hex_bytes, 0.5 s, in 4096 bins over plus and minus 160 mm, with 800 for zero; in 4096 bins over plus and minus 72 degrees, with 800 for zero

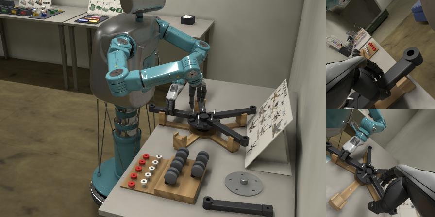R 156 695 1420, 0 100 0, 54 0 84, 54, tips 16 12 124, 24 81 126, 6 81 125. L 58 860 1650, 1 100 -2, 32 1 95, 30, tips 15 -22 125, 24 -67 126, 6 -67 126. Base. Camera 941, 1 46 89, 100 -2 0

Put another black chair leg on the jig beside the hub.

8008008008008008006F68008008008008008008008008007FB7FE80E8008008008878088A580A80476380980276480B800800800
